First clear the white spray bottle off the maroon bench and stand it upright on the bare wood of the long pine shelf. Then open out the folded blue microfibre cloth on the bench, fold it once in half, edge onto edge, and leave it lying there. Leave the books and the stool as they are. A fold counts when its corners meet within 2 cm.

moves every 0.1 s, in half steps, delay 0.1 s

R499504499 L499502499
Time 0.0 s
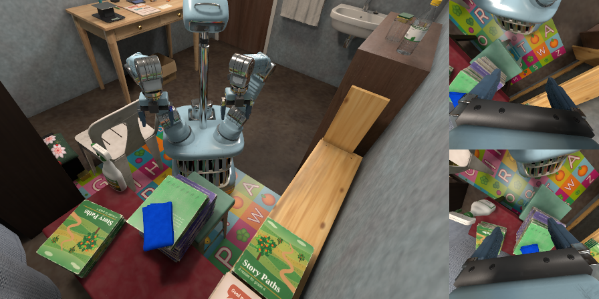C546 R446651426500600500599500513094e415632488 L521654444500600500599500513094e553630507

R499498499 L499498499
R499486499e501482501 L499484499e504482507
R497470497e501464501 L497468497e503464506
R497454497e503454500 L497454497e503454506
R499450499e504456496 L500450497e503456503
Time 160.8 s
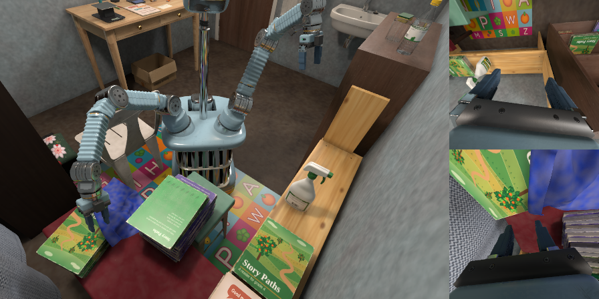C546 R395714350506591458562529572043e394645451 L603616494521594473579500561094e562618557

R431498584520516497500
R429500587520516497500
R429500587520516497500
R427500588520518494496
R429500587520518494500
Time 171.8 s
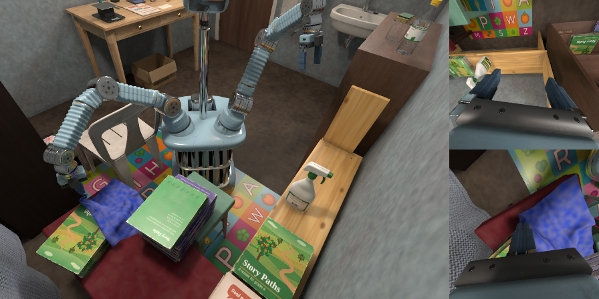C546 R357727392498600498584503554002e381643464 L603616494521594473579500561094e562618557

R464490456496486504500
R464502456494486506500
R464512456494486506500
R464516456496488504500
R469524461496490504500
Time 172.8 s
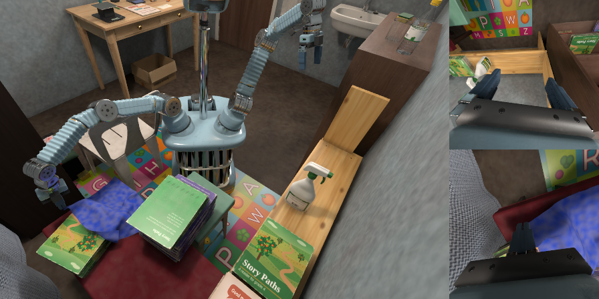C546 R343732376494599492573510567002e379663451 L603616494521594473579500561094e562618557

hold
hold
R494516497499500501500
R493526496496500504500
R494532494496500504500
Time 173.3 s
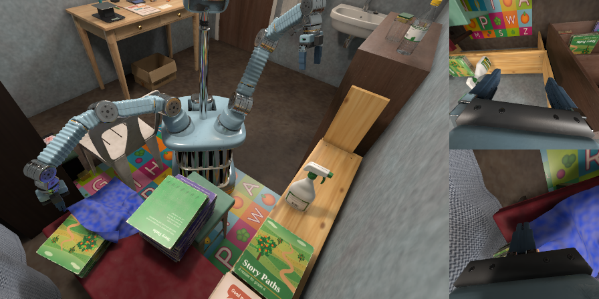C546 R342734375493599491573511567002e379664451 L603616494521594473579500561094e562618557

R494530494494500503500
R494530494494500503500
R494528494494500503516
R496518496
hold
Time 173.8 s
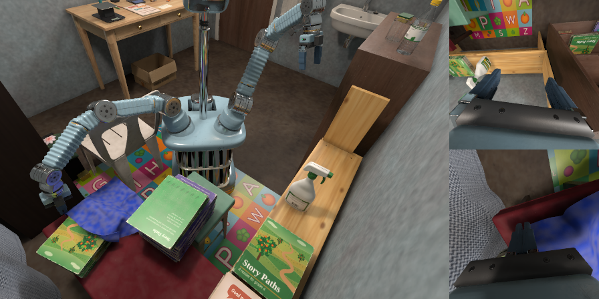C546 R341740374490599486573517566012e378664452 L603616494521594473579500561094e562618557

hold
R500504497500500500512
hold
R497502497
R496488496
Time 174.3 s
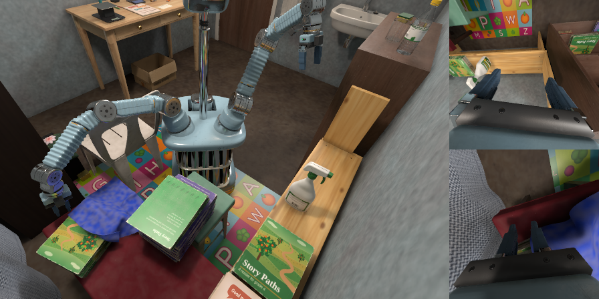C546 R341740374490598486573517566030e378664452 L603616494521594473579500561094e562618557

R497472494500502500500
R503458494499504501500
R510448493494506503500e506454520
R523438494492510503500
R532434493490514501500
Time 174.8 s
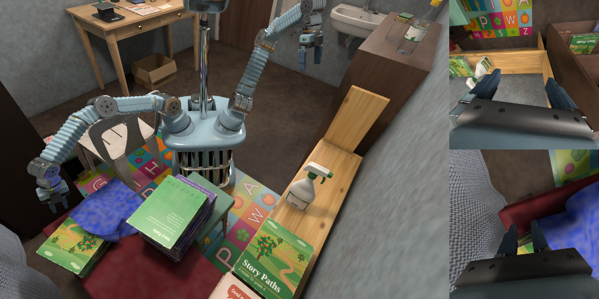C546 R342730374488598484575520563030e379659453 L603616494521594473579500561094e562618557

R554452488489518494500
R572476484489522486500
R582492480487524482500
R585498480489524480500
R585502480489524480500
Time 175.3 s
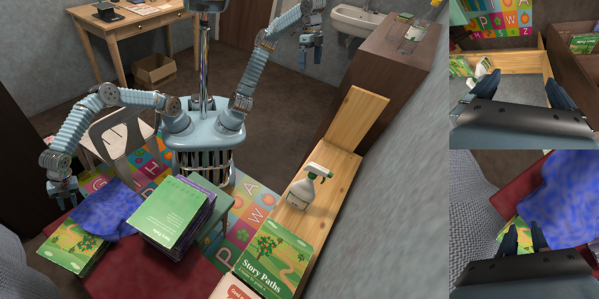C546 R359720370492596475587519546030e384647458 L603616494521594473579500561094e562618557

R585502480487524479500
R585502480486524480500
R582502480486524480500
R578502481489522480500
R571502482490520482500
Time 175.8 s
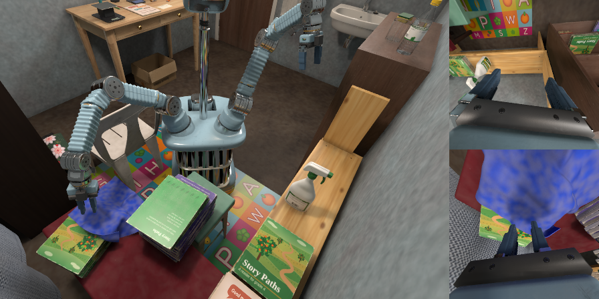C546 R381720365502593464597507524030e388640460 L603616494521594473579500561094e561618557

R552502487491516486500
R535502490494510492500
R517502494497506494500
R507504496
R499504499500500500500
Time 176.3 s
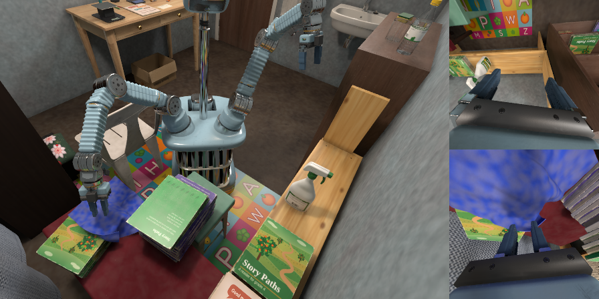C546 R392719362506591458599500513030e392638460 L603616494521594473579500561094e561618557

hold
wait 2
R511520486500500500489
R524536473500500500477
R531548466
R532546464500500500487e511526469
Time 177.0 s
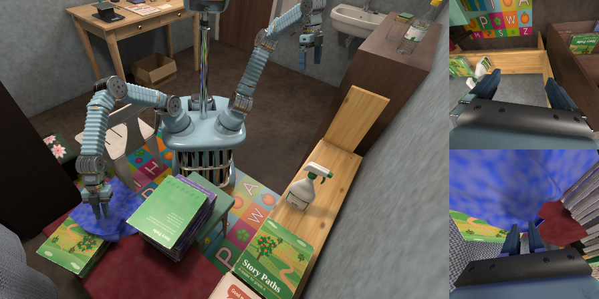C546 R394722360505591458599500513013e392640457 L603616494521594473579500561094e561618557

R528540463497500500500
R524530462496500499500
R517518460493500499500
R514516460493500499500
R512514459490500499500
